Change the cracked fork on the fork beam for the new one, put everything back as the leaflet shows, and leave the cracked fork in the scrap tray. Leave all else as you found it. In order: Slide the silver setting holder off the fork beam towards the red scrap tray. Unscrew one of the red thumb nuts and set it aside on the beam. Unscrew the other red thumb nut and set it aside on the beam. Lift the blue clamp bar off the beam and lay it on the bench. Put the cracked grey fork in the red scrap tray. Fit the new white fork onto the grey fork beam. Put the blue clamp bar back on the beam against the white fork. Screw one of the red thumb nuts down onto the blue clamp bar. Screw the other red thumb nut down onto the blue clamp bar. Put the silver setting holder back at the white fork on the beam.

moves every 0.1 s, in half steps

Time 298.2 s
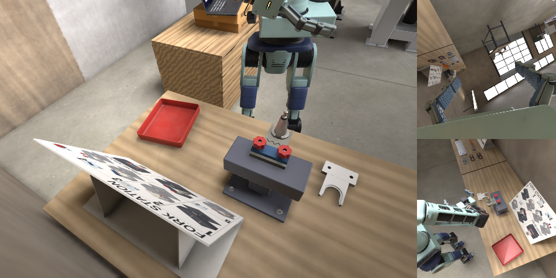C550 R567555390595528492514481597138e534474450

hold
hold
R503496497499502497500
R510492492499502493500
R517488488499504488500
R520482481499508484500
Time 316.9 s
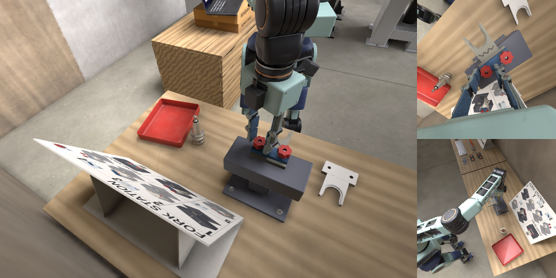C550 R525601331500600501554500416040e514523418

R499500502500610500500
R500498500500602500500
R500500500500564500500
R500500500500522500500
hold
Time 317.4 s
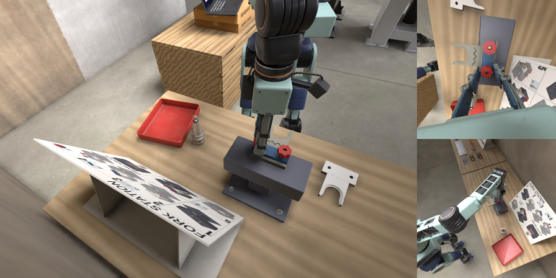C550 R524602331500600501487501401040e516520418

R500500500500500500481
hold
hold
hold
hold
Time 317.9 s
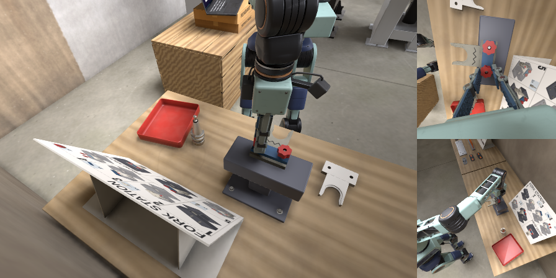C550 R524602331500600500487500401030e516520418

hold
hold
hold
R500500500500454500500
R500500500500408500500
R500500500500390500500
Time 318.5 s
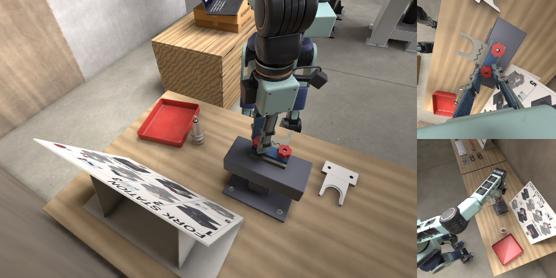C550 R524601331500600500530500405029e515521418

R500500500502392501500e492520498
R500500500502392501500
R500500500502390501500
R500500500502390501500
R500500500502390501500
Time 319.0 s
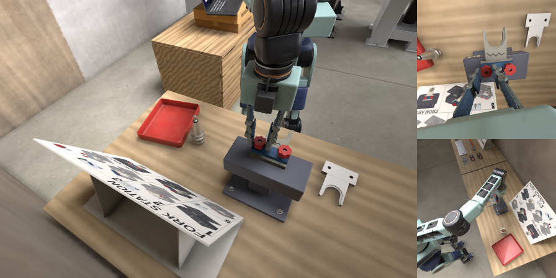C550 R524601331501600500594499466029e513525418

R500500500502392501500
R500498500501392503500
R500498500499390502500e494514499
R500498500499390502500
R500498500499390502500
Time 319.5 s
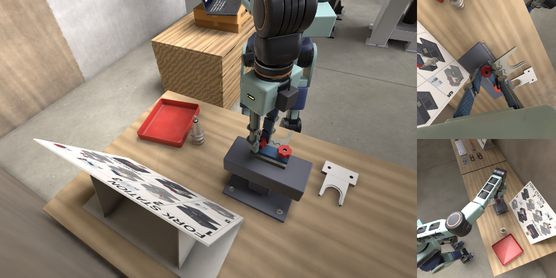C550 R525601331501600501571499570029e512529418

R500498500499390502500
R500498500499390502500
R500498500499392502500
R500498500499390502500
R500498500500392500500e497510501
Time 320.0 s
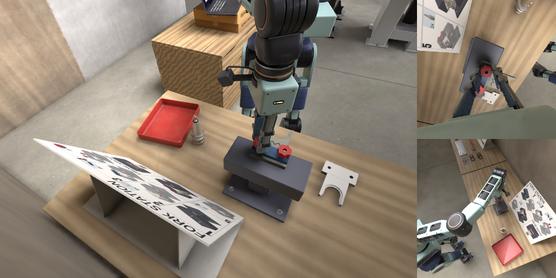C550 R525601331500600501476499597029e511531418

R500498500500392500500
R500498500500392500500
R500498500500390500500
R500498500500390500500
R500498500500390500500e498510499
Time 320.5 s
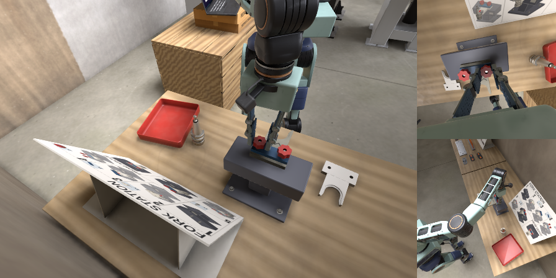C550 R525601331500600501405500531029e511533418

R500498500500398500510
R500498500500436500500
R500500500500476500500
hold
R500502500500508500500
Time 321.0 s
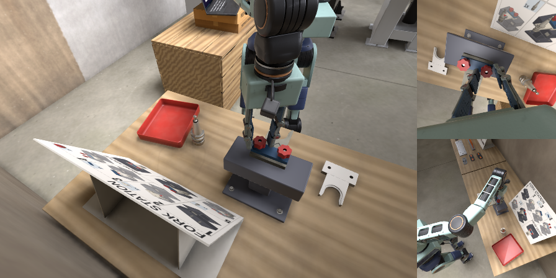C550 R525601331500600501400500492039e511534418

R500500500500546500500
R500500500500586500500
R500500500500606500500e500498500
R500500500500610500500
R500500500500608500500
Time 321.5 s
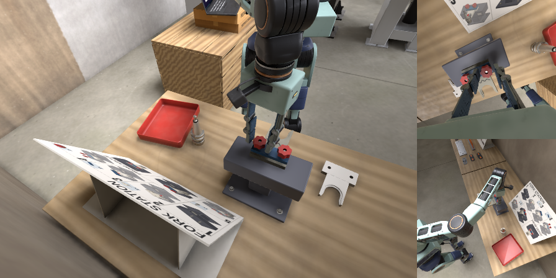C550 R524601331500600501428499569039e511533418

R500498500498610499500
R500500500498610499500
R499500502500610500500
R500500500500608500500e503496499
R501500498498608499500
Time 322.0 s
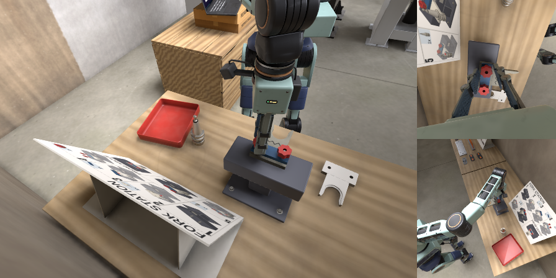C550 R525601331500600501521499598039e511530418

R500502500498610499500
R500500500500610500500
R502500501501608498500
R500498500500608500500
R500498500500608500500e502496501
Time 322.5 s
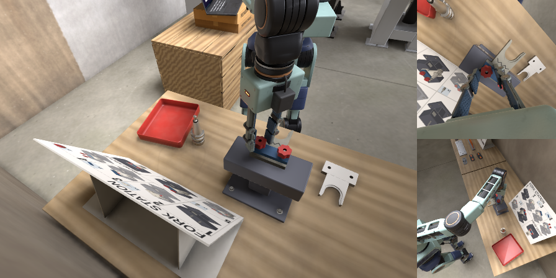C550 R524601331500600501595500533039e513527418

R500500500500608500500
R500502500500608500500
R500500500498608499500
R500498500498608499500
R500500500500610500500
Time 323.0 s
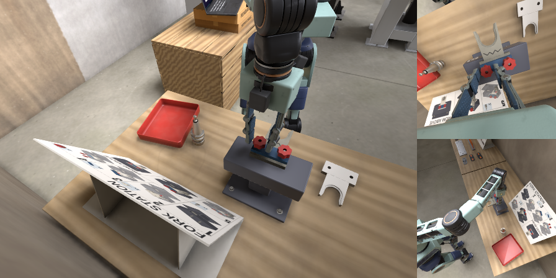C550 R524601331501600500577500436039e513525419

R502500501500610500500
R500500500500608500500
R497500501500608500500
R500500500500602500500e505494498
R503500499500562500500
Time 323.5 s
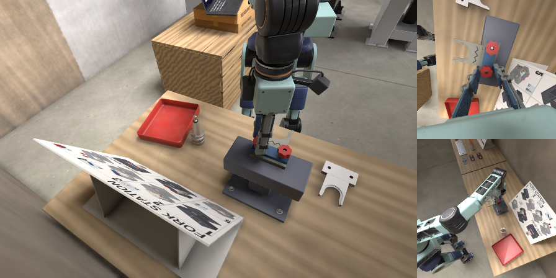C550 R524601331500600501498501400039e515521418

R500500500500522500500
hold
R500500500500500500481
hold
hold
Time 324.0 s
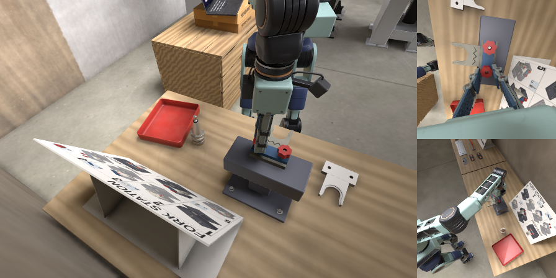C550 R524601331500600501488501401030e515521418

hold
hold
hold
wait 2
R500500500500454500500
R500500500500408500500
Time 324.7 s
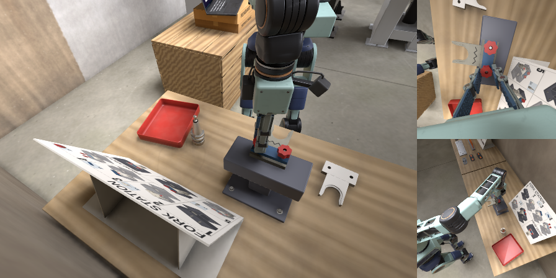C550 R524601331500600501492501400029e515521418

R500500500500392500500
R500500500500392500500
R500500500502392501500
R500500500502390501500
R500500500502392501500
